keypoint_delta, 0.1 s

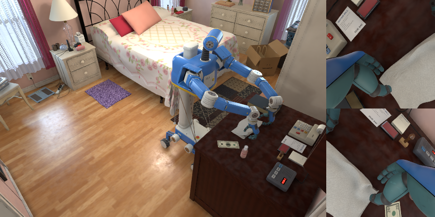R 622 1239 1118, -30 90 32, 62 44 -65, 44, tips 15 17 124, 21 77 125, 4 76 125. L 780 1244 1265, -42 79 45, -55 -61 57, 44, tips 15 -17 124, 21 -76 126, 4 -77 126. Base. Camera 2121, -1 66 76, 100 2 0

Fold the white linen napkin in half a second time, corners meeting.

R492494507516516486520503482t500500500i500499500m500500500 L491487511516527484529514470t500499500i500500500m500501500 B500500500
